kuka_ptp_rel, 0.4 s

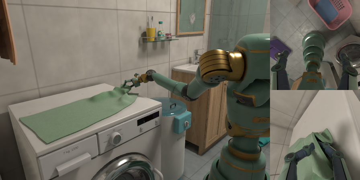R joints -43 1 127 76 77 -48 109, -337 -544 896, -9 -92 -38, -49 37 -79, 0, tips 0 -3 93, 0 5 96. L joints 100 18 -69 101 -82 111 -4, 358 -3 1021, 0 0 -100, 0 -100 0, 83, tips 0 50 96, 0 -49 97. Torso joints 311. Camera 711 -394 1204, -95 -8 -30, -7 100 -3

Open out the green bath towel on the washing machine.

R: PTP_REL {A1 0.48, A2 -0.15, A3 0.10, A4 -0.62, A5 0.58, A6 0.20, A7 -1.34}
